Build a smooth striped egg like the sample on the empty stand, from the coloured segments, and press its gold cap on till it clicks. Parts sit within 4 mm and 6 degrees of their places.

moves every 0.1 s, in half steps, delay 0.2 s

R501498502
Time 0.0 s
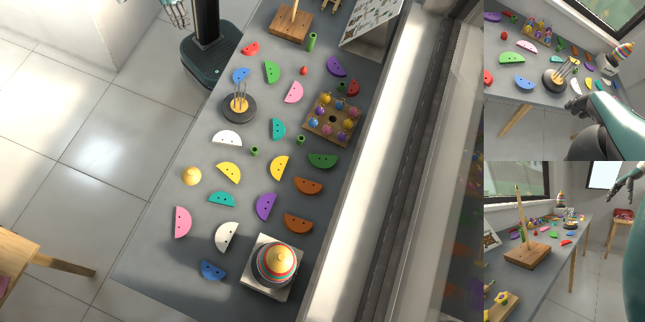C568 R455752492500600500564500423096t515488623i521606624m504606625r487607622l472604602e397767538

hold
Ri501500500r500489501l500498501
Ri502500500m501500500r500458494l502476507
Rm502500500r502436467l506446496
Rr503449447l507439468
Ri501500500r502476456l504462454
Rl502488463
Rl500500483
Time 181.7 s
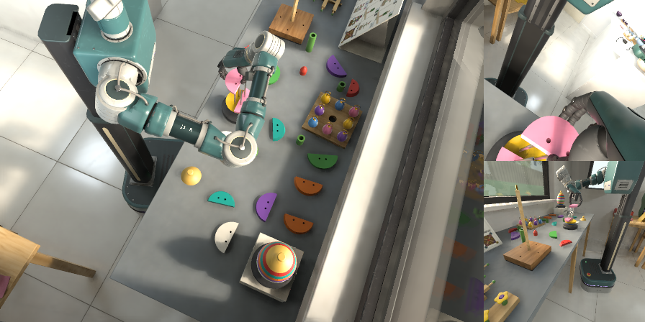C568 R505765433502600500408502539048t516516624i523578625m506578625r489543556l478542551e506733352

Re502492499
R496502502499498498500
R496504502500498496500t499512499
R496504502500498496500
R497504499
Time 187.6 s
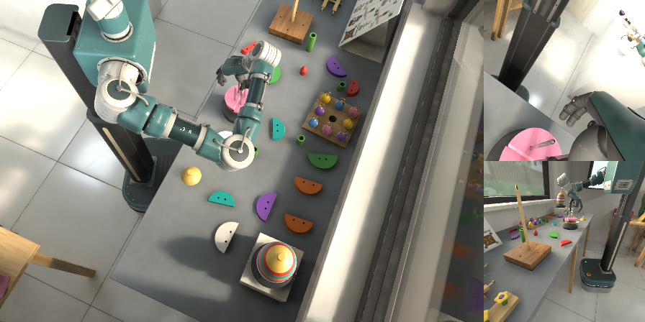C568 R504775433504600499408504538052t515514625i524582625m506579625r490540566l478539559e504737352

R480510509488502473500t500501500i500498500r501500500
R484516509487500471500t500502500i500498500
R488518508487500471500t500507499i500495500m500496499r500500499l501500499
R489518505489500472500t500501500i500499500m500501500r499500500l500500501
R491520504489500472500m500501500e510484522
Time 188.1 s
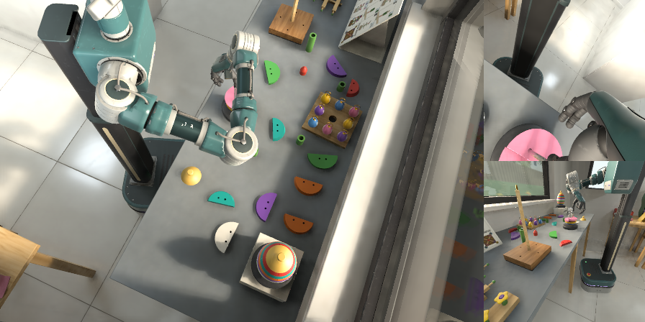C568 R500777436526596488412529538047t515516625i524578625m506577625r490540566l478539559e507733356

R491520504487500471500r500500501
R493524503488500473500
R496534502489500476500
R500538500492500482500
R504534498495500489500
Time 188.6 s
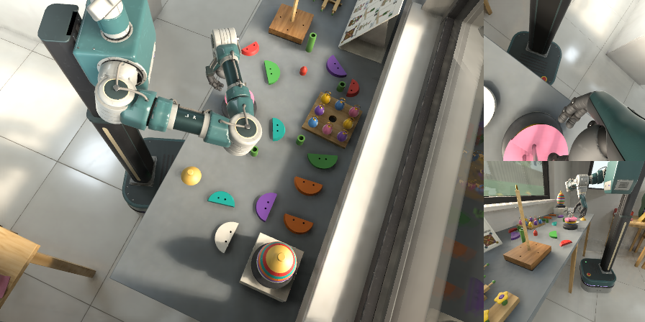C568 R499782436551583478424555533045t515517625i524577625m506577625r490540566l478539560e509730363

R505528498498500495500
R505522498
R502514499
hold
hold
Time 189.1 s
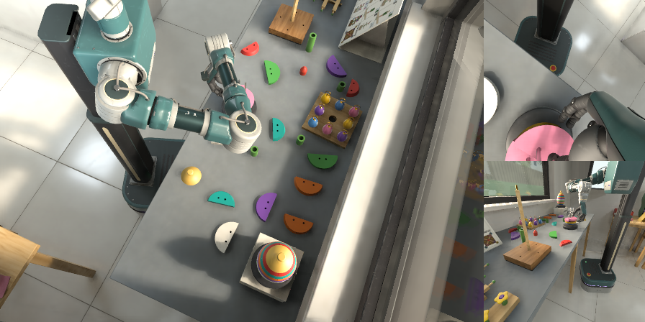C568 R501791435559577474429564530045t515517625i524577625m506577625r490540566l478539560e509733365

hold
hold
hold
R500498500
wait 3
R499500503499500498500
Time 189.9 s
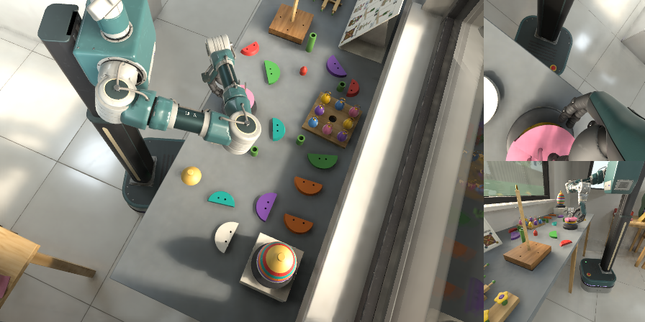C568 R501791435558577474429564530045t515517625i524577625m506577625r490540566l478539560e509732365

R503500501
R504498500
R506498499
R506498499
R504498498
R502496499
